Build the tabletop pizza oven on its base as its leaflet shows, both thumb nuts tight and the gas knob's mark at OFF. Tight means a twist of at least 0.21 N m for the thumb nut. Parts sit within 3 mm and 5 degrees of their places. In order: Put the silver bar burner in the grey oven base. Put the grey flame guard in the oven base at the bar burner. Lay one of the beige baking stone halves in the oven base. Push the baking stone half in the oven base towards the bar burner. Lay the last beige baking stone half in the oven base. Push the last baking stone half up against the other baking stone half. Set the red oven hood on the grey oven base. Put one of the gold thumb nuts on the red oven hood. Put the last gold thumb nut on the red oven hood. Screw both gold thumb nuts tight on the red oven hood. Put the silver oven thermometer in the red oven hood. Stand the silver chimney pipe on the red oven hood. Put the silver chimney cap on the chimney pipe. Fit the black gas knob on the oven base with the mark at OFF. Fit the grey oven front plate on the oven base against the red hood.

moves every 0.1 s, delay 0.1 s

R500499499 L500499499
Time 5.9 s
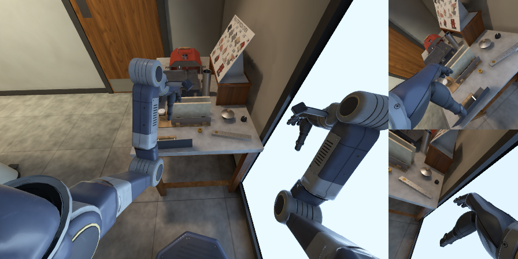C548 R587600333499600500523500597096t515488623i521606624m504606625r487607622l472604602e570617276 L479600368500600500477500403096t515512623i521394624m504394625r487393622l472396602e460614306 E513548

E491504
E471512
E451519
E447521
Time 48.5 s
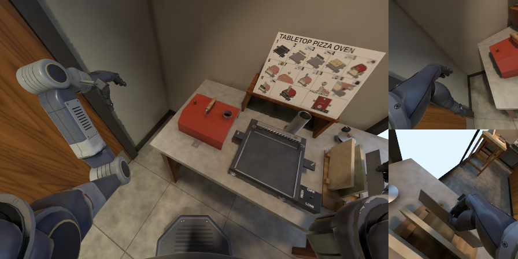C553 R693650307498598519594508468000t517542623i519555626m504552624r487548621l472550610e611604251 L425596361504598520483521404096t515512623i521394624m504394625r487393622l472396602e433617291 E500553

R499486499e499482501 L499487499e502485496
Re499490502 Le502492497
hold
hold
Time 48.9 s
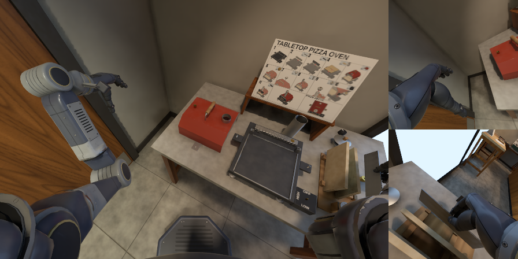C553 R693652307498598519594508468000t517542623i519555626m504552624r487548621l472550610e610604251 L426598361504598520483521404096t515512623i521394624m504394625r487393622l472396602e434617290 E500553

hold
R499496499
R497493499500499499500t496524488i500478490r501498499
R492483502500494499500
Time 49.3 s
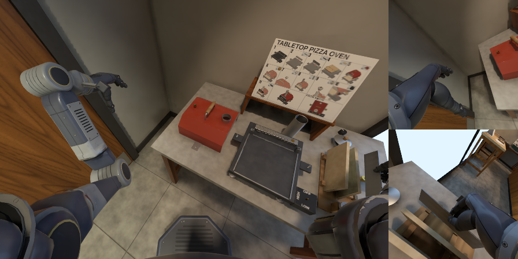C553 R692650307498598519595508470000t517542623i521555626m504552624r488548621l472550610e610604251 L425597361504598520483521404096t515512623i521394624m504394625r487393622l472396602e434617290 E500553

R485474505500488500500
R476470510499484500500i498480490
R470472514499482500500
R465479518499481501500e497505492
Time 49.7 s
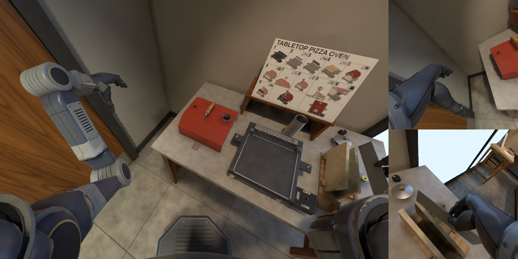C553 R681639313494598517600507494000t517541624i523554626m504552625r488550622l472550610e609606247 L425597361504598520483521404096t515512623i521394624m504394625r487393622l472396602e434617290 E500553

R462485519499482501500e496505494
R460490519499482500500t495525487i497482491m501495497r501495498e493507496
R459494520500481500500e492508498
R459496521500481501500e494507500
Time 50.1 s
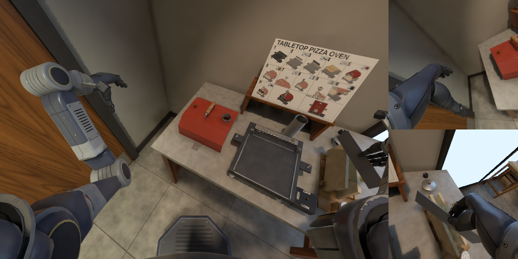C553 R666636320490599514598507518000t515542623i520554625m504552624r488549622l472550610e606610244 L426598361504598520483521404096t515512623i521394624m504394625r487393622l472396602e434617290 E500553

R459497523499481501500t496525488i499480491e495505503
R459498523499481500500e495504504
R459499522499482500500e496504504
R460498521500482500500e498503505
